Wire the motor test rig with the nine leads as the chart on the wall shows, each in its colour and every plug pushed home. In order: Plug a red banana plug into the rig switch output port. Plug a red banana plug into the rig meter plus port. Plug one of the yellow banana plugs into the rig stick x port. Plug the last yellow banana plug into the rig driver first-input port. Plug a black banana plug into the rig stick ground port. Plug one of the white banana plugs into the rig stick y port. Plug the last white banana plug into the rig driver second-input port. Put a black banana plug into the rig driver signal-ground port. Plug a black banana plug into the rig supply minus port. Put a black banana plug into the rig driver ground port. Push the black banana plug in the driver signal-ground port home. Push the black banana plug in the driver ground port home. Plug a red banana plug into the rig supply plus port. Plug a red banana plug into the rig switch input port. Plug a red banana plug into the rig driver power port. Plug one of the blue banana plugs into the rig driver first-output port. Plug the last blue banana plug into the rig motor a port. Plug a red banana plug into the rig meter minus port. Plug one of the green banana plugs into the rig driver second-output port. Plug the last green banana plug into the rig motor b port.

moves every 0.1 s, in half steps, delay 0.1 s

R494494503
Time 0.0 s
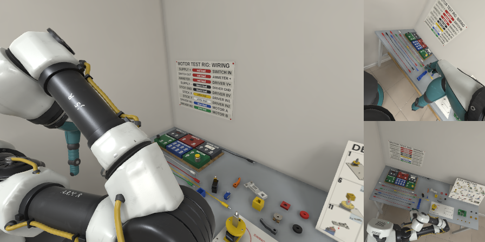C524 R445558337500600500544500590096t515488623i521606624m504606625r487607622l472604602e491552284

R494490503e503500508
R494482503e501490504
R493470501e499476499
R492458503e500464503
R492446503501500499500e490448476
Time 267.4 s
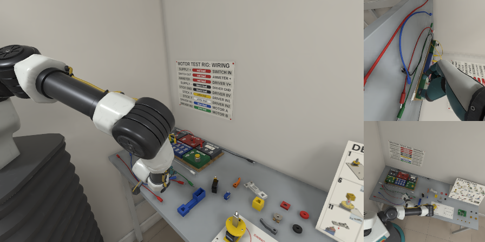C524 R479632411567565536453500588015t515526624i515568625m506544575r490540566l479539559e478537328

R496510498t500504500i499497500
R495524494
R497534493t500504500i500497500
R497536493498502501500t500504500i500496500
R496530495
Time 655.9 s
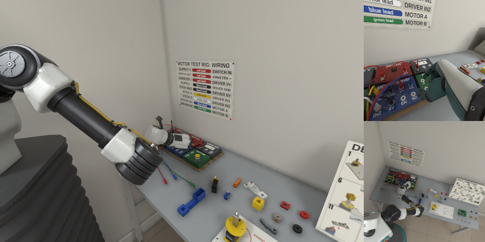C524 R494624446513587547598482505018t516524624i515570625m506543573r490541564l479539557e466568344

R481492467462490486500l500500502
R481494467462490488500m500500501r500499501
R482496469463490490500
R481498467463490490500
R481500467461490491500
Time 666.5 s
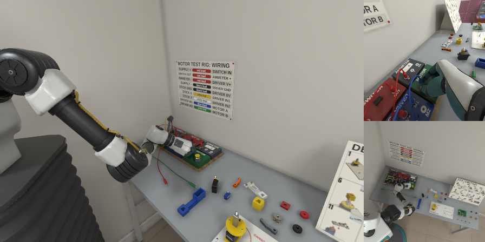C524 R503631449538575555582500443000t517537624i516557626m507545563r490543556l478542551e452580360

R498494501t500498500i500502500
Rt500496500i499504500
R502496503t499490500i499510499m500500502r500499502l500499501
R504498505t499490500m500497504r500500504l501498505
Rt499495500i500505500m500499505r500499504l500499503
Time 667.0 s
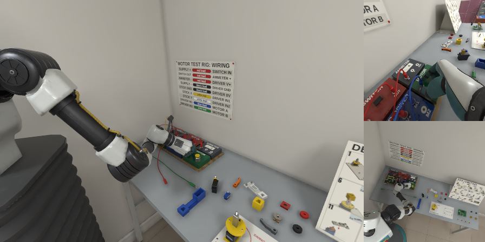C524 R504631449537575554582500443013t516528625i515566625m507544565r490542558l478541553e452580360

Ri500501500m500499507l501498503
Rr500497504l501498503
Rm499500505r500498504
Rr500499504l500500502
Rm500500502l500500501
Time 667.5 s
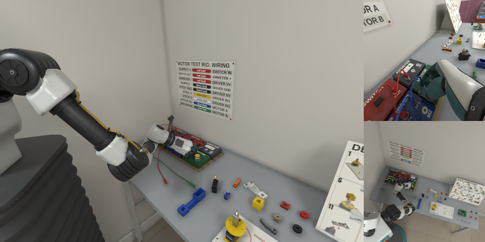C524 R504631449537575554582500443014t516527624i515567625m506543573r490540564l479538558e452580361

Rm500500502r500500502l500500501
Rl500500501
hold
Rt499505500i500495500l500501501
R498496501498498501500
Rt499505500i500495500
Rt500505500i500494500
Rt500504500
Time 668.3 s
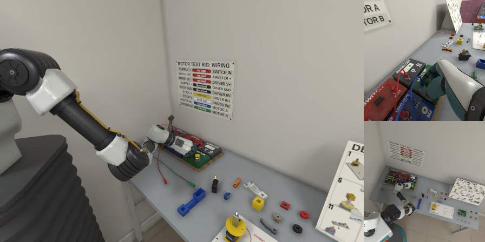C524 R504631449537576554583500444006t515532624i515562626m506543574r490540566l479539560e453580360

R497496500t500505500i501494500
Rt500499500i501494500
Rt501506498i501493498m500500499
Rt502518493i503482492m500500497r500500497l500500498
R497498500t504530487i505474486l501500497
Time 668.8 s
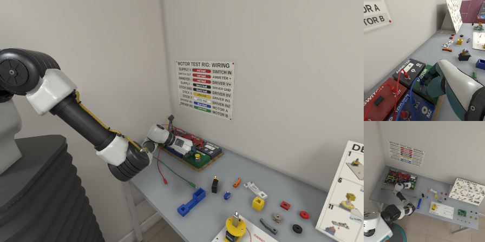C524 R504631449537576554583500444002t515533625i516556626m506543574r490540566l479539560e453580360

R497498500t504532486i506472485m500500497r500500497
R496502498m500500497r500500497l501501497
R496506498m500500497r500500497
R496512498t503524490i504479490m500500497r500500497l500500498
R499516498t503525489i504478489m500500497r500500497l500500498
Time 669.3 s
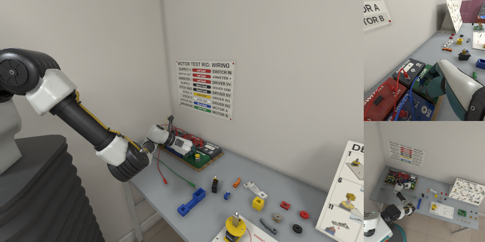C524 R504631449537575554583500444000t515536624i516555625m506544569r490540561l479540555e452580360

R499520498t503527488i505475487m500500497l500500498
R499522498t502529486i505471485m500500497r500501497l500501498
R499522498m500500497l500501498
R500522500
Rm500501498r499501499l500501499
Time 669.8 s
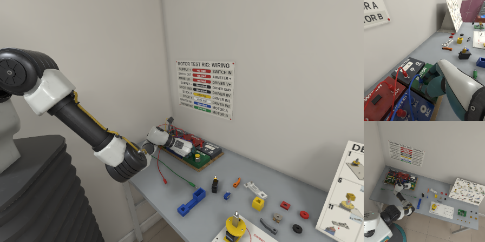C524 R504633449537575555583500444000t518537624i516556625m506544565r491541557l479541552e451581361

hold
hold
R498504501t499515495i503485494
R497494500t500501500i500499500m500499501r501500500
R498494501t500498500i499502500
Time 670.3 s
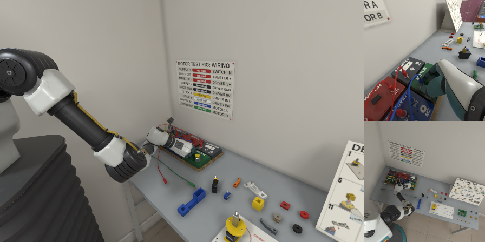C524 R504633449537575555583500444000t518536624i517556625m506545563r490541556l478542551e451581361

R497490500497500500500t500496500i499504500
R489476488496498495500t499490500i499511500m500500502r500499502l500499502
R479458475493496490500t498488500i499512500m500500505l500498504
R474454467482490489500t498493500i499508500m500500504r499499506l500499503
R471460467470486492500t498498500m500498504r499499504l501498503
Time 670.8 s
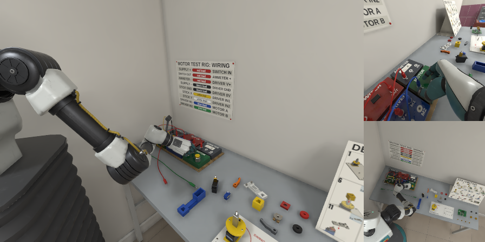C524 R501628446539576552584495445017t517524624i515568625m506544567r491540559l478540554e453580357

R473474470464482494500m500498504l501498503
R474482472463482497500r500500502
R474486472463480497500m500500502r500500502l500500502
R471488471463480500500m500501502r500500502
R471492471463480500500r500500502l500500501
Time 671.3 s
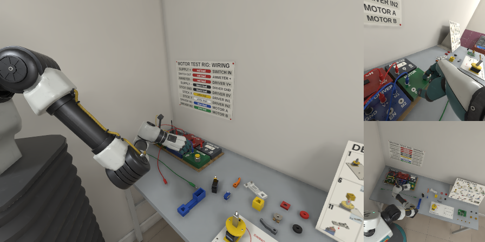C524 R495623437535588533590478463017t515524624i515570625m506542572r490540564l479538558e455578352

R474494472463482500500l500500501
R474498472461480501500m500501501r500501501
R473498473462480503500r500501501l500501501
R471500471464480504500
R471500471464480504500
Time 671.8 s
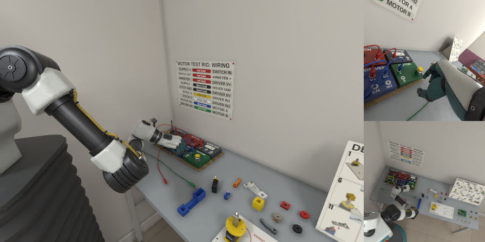C524 R489623430530595510595472487017t515524624i515570625m507543574r490540566l478539559e454578348

R471502471464480504500
R473502473464480504500
R470502472464480504500
R470502472464478504500
R471504471465478506500
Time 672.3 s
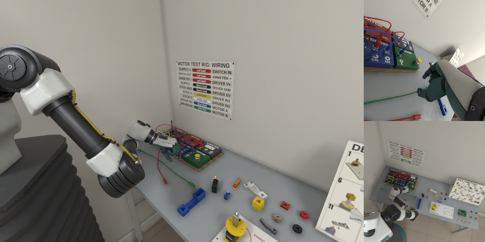C524 R482624421526595485596475512017t515524624i515570625m507543574r490540566l478539560e452580346

R473504473465478506500
R471506471463480507500
R470506472464480509500
R469508468464480509500
R467512465467480509500
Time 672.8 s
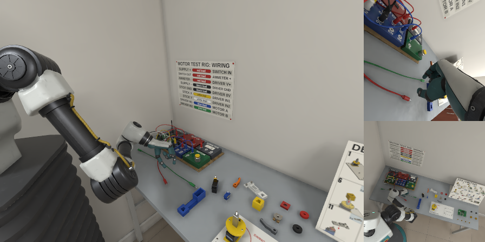C524 R475626413525589462593489535017t515524624i515570625m507543574r490540566l478539560e447582343

R469522468474486509500
R474530472484494509500
R485524483494498505500
R494510495
hold
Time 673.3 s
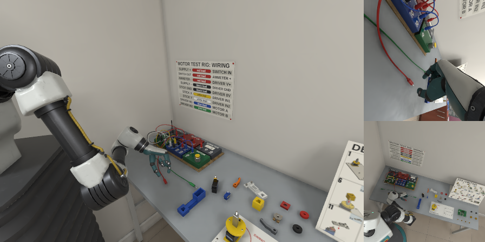C524 R470631406524584450590500544017t515524624i515570625m507543574r490540566l478539560e442584340

hold
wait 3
R497518502485502493500t500505500i500495500
R495538506472502486500
R492550509463502483500i500494500
R494542509465502483500t499504500i500494500
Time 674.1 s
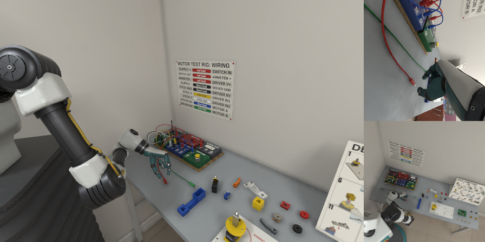C524 R470635406526578443591500542012t515528624i515566626m507543574r490540566l478539560e437587344

R496534505476502488500t499504500i500494500
R498526501491500494500i501494500
R497518500t500504500i501494500
R499510498t501504500i501494500
Rt500504500i501494500
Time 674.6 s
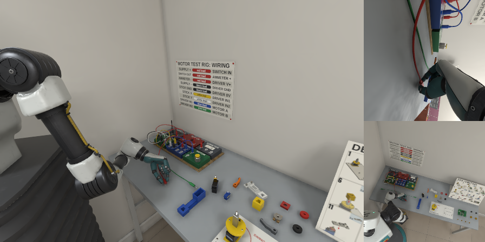C524 R470642407532565431591500542003t515533624i516558626m507543574r490540566l478539560e428590353

Rt501503499i501495498
R498504497t501507498i502492497m500500498r500500498l501500498
R499500498m500500497r500500497
Rt501508498i502489497m500500497l501500497
R496500498m500500497r500500497
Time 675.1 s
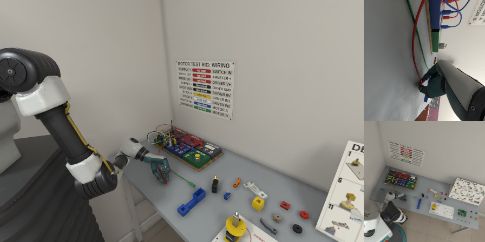C524 R470642407532565431591499542000t515535624i516557626m507543572r490540564l479539558e428590353

R496500498m500500497r500500497l500500498
Rm500500497r500500497l500500498
hold
R496486498502500499500t501508498i502489496m500500497r500500497l500501498
R496462498502502496500t501509498m500500497l501501498
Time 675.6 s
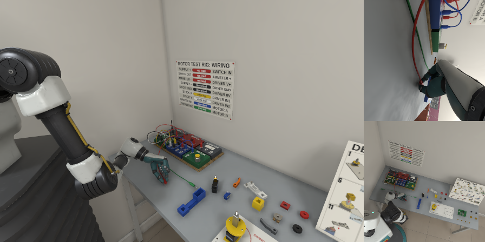C524 R470642407532565431591500542000t515535624i516556626m507543568r490540560l479539555e428590353

R499434498510502493500t501508498i501491497r500501498l500501498
R504416502523500491500t501506498i500495498m500501499l500501499
R508412504533498488500m500501501r500502500
R516414508538498487500i501494498r500501501l500500501
R526422518538500487500t501507498i501493498
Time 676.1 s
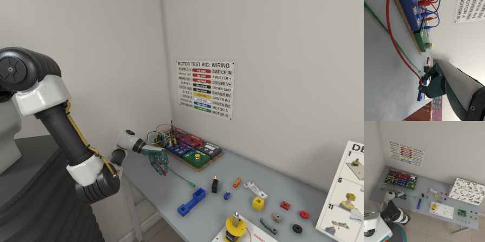C524 R470628408536572441590489541001t515534624i516555626m507544565r490541558l478541552e433588347

R536428526536500488500i501494498m500500501
R545432534536502488500t501506499r500500501l501499501
R552434537538504487500m500499502
R555436541538504487500
R556436543538504487500
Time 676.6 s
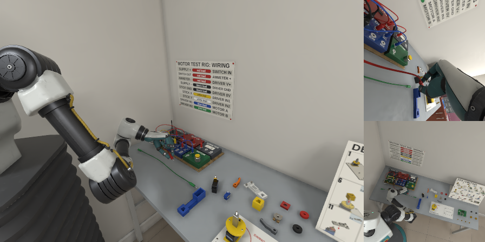C524 R480611415543583465589468533001t514534625i516555626m507544567r490542560l479540554e448582344

R558436545538506487500
R560440548538506487500
R563448553537506490500
R567458557538504494500
R569470561540504498500
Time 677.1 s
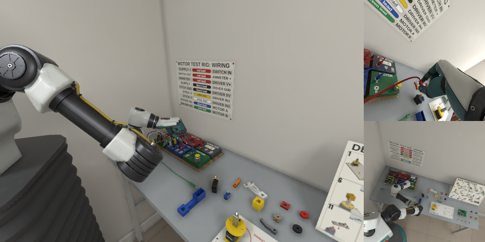C524 R496598427551586490586451516001t514534625i516555626m507543568r490542560l479540554e467568349

R568482562540504500500
R566490563539502506500t502508498i501493498
R565492561539500509500i501492498m500501499l500501500
R561496559538498512500t502509497m500501498r499500499l500501499
R559502556537498513500t502510497i502490497m500500497r499501498
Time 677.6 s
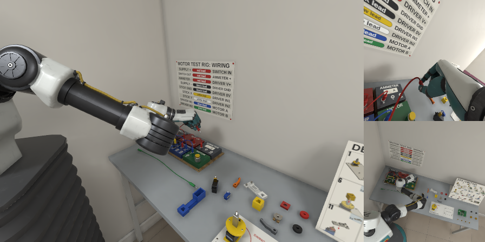C524 R513594443549585517587451497001t515534625i516556626m507544568r490542560l479540554e479553356

R553512548535496517500m500500497r500501497l500501498
R544528540535496521500
R531546525532494524500m500501498l500501498
R513564508530494528500r500500499
R500572497529494529500
